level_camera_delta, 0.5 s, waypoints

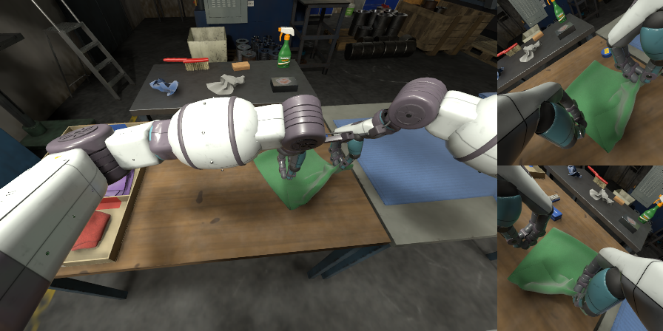R 302 465 395, 6 97 -23, -42 24 88, 0, tips 23 50 152, 29 71 154, 6 68 153. L 127 467 348, 7 97 -24, 8 -24 -97, 0, tips 22 -57 150, 31 -68 153, 6 -64 151. Base. Head -6 50. Camera 1406, 0 77 64, 100 0 0

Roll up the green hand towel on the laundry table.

R497485513505500502500t501523490i499482493m501493497 L497486512505500502500t501494499i498509497m500503501 B500500500
